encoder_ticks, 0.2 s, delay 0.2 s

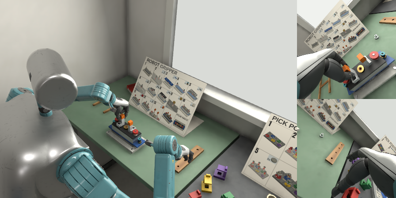R joints 36 35 -14 130 30 -104 33, 488 -255 108, 0 0 -100, 100 0 0, 96, tips 15 -12 123, 21 106 124, 4 106 125. L joints 66 33 -56 125 32 -107 68, 497 132 117, 0 0 -100, -100 -7 0, 3, tips 15 -34 124, 15 -61 125, 6 -44 71. Torso joints 232. Base. Camera -135 -732 970, 56 60 -57, 74 -67 3
2453,2444,1886,3527,2391,860,2419,96,15,-12,123,21,106,124,4,106,125,2795,2419,1410,3469,2418,833,2827,3,15,-34,124,15,-61,125,6,-44,71,232,0,0,2048

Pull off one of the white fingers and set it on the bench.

2452,2443,1885,3526,2389,861,2418,96,15,-12,123,21,106,124,4,106,125,2900,2457,1396,3442,2522,851,2832,0,17,-52,119,18,-45,120,6,-44,66,233,0,0,2048
